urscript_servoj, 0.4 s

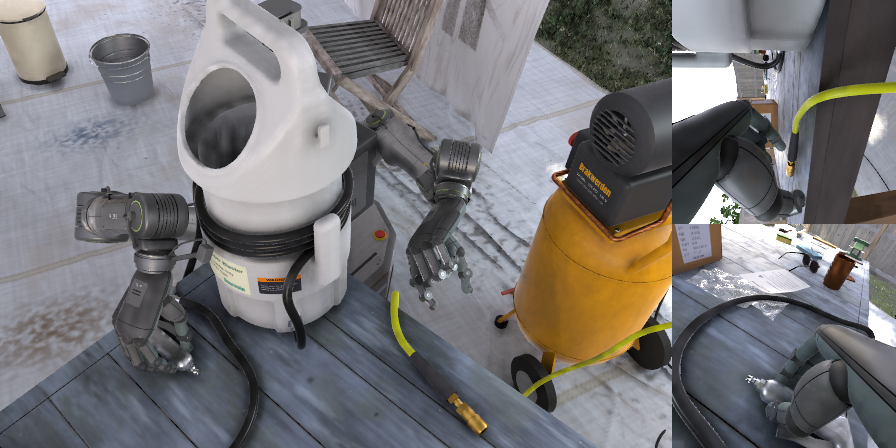R joints 30 129 84 94 -101 77, 393 -699 802, 26 8 -96, 18 -98 -4, 23, tips 19 30 148, 23 71 150, 4 70 149, -15 69 144, -33 67 130. L joints 114 -5 48 -134 79 120, 672 -302 840, 74 -30 -60, 29 95 -11, 39, tips 18 -16 148, 18 -95 149, 7 -52 88, -12 -48 79, -25 -46 71. Torso joints 38. Camera 942 -897 1667, -46 51 -72, 74 67 0
servoj([0.5241, 2.2464, 1.4685, 1.6480, -1.7635, 1.3368]) # right
rq_move(205) # right
set_thumb([0.019, 0.030, 0.148]) # right
set_index([0.023, 0.071, 0.150]) # right
set_middle([0.004, 0.070, 0.149]) # right
set_ring([-0.015, 0.069, 0.144]) # right
set_little([-0.033, 0.067, 0.130]) # right
servoj([1.9951, -0.0895, 0.8312, -2.3352, 1.3725, 2.0956]) # left
rq_move(168) # left
set_thumb([0.018, -0.016, 0.148]) # left
set_index([0.018, -0.095, 0.149]) # left
set_middle([0.007, -0.052, 0.088]) # left
set_ring([-0.012, -0.048, 0.079]) # left
set_little([-0.025, -0.046, 0.071]) # left
set_torso([0.038])

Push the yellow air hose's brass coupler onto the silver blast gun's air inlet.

servoj([0.4296, 2.3209, 1.3841, 1.7376, -1.6884, 1.2778]) # right
rq_move(238) # right
set_thumb([0.023, 0.075, 0.130]) # right
set_index([0.023, 0.043, 0.138]) # right
set_middle([0.005, 0.059, 0.144]) # right
set_ring([-0.015, 0.066, 0.143]) # right
set_little([-0.033, 0.067, 0.129]) # right
servoj([1.9945, -0.0889, 0.8331, -2.3353, 1.3733, 2.0963]) # left
set_thumb([0.018, -0.017, 0.148]) # left
set_ring([-0.012, -0.048, 0.078]) # left
set_little([-0.024, -0.046, 0.071]) # left
